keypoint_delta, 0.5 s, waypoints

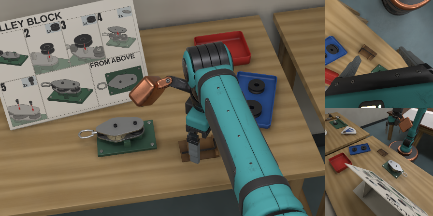R 48 857 681, 0 100 0, -49 0 -87, 110. Base. Camera 1877, -5 74 67, 100 6 0

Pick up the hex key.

R500500500500500500500500500 B520449603
